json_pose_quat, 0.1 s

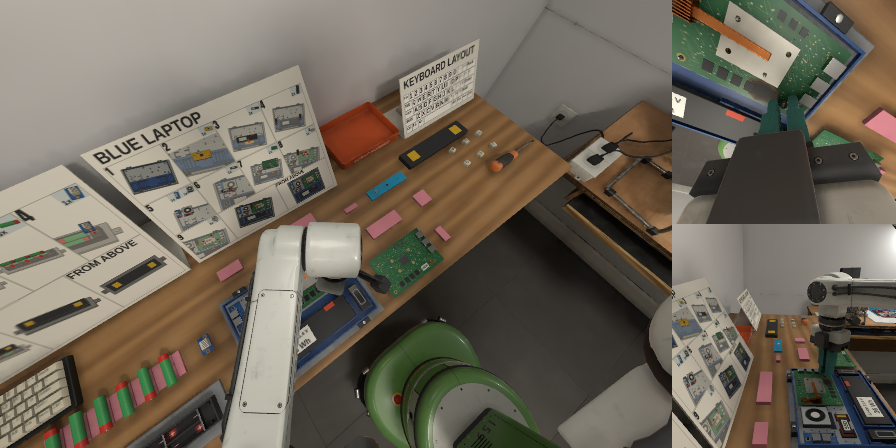R 559 116 44, 0 0 -100, 66 -75 0, 12. Base. Head -35 68. Camera 489 162 570, 31 -22 -93, -57 -82 0
{"arm": {"position": [0.559, 0.116, 0.044], "rotation": [0.002, -0.935, -0.354, -0.001], "gripper": 0.012}, "base": [0.000, 0.000, 0.000], "head": [-0.610, 1.185]}

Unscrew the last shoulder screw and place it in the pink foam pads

{"arm": {"position": [0.559, 0.117, 0.045], "rotation": [0.000, -0.994, -0.113, 0.000]}}
